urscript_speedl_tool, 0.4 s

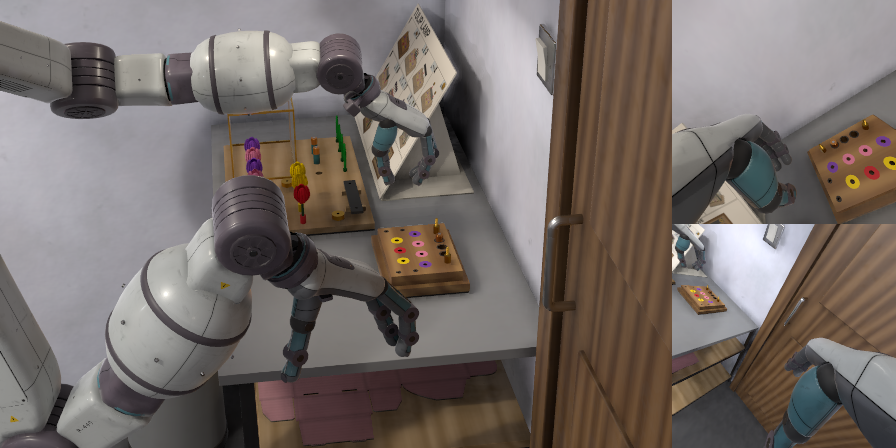R -16 810 1118, 0 100 0, 91 0 43, 119, tips 21 -13 152, 30 130 154, 6 130 155. L 93 939 1849, -3 100 5, -98 -2 -20, 30, tips 21 -33 153, 34 -83 154, 10 -84 155. Base. Camera 1068, -2 49 87, 100 3 0

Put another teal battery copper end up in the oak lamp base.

speedl(in_tool([0.000, 0.000, 0.000, 0.00, 0.00, 0.00]), a=5) # right
rq_move(0) # right
set_thumb([0.000, 0.000, 0.000]) # right
set_index([0.000, 0.000, 0.000]) # right
set_middle([0.000, 0.000, 0.000]) # right
speedl(in_tool([-0.260, 0.084, 0.003, -0.02, -0.06, -0.61]), a=5) # left
rq_move(190) # left
set_thumb([0.000, 0.000, 0.000]) # left
set_index([0.000, 0.000, 0.000]) # left
set_middle([0.000, 0.000, 0.000]) # left
set_base([0.000, 0.000, 0.000])
